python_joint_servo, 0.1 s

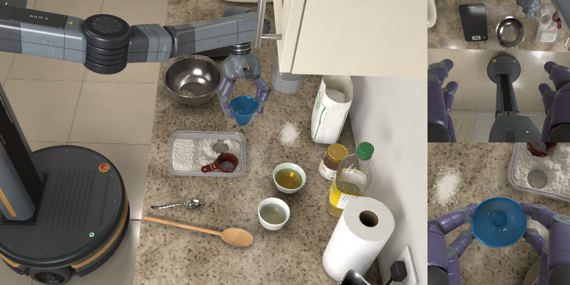R joints 80 6 -99 40 -112 85 24, 756 -86 970, 10 -40 -91, -97 -26 0, 67, tips 22 -44 175, 22 43 176, -22 38 175, -22 -38 176. L joints 110 40 -77 90 -73 115 -35, 525 103 1441, 0 0 -100, 0 -100 0, 151, tips 22 88 176, 22 -88 176, -22 -88 176, -22 88 176. Torso joints 799. Camera 658 -1084 2087, 1 61 -79, 100 2 2
right.servo_j([1.393, 0.102, -1.734, 0.704, -1.948, 1.485, 0.423])
right.gripper.move(0.067)
right.move_thumb(0.022, -0.044, 0.175)
right.move_index(0.022, 0.043, 0.176)
right.move_middle(-0.022, 0.038, 0.175)
right.move_ring(-0.022, -0.038, 0.176)
left.servo_j([1.927, 0.696, -1.349, 1.563, -1.274, 2.012, -0.605])
left.gripper.move(0.151)
left.move_thumb(0.022, 0.088, 0.176)
left.move_index(0.022, -0.088, 0.176)
left.move_middle(-0.022, -0.088, 0.176)
left.move_ring(-0.022, 0.088, 0.176)
torso.move(0.799)

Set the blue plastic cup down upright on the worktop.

right.servo_j([1.391, 0.102, -1.735, 0.704, -1.949, 1.482, 0.424])
right.gripper.move(0.052)
right.move_thumb(0.022, -0.039, 0.175)
right.move_index(0.024, 0.033, 0.174)
right.move_middle(-0.021, 0.028, 0.173)
right.move_ring(-0.021, -0.029, 0.174)
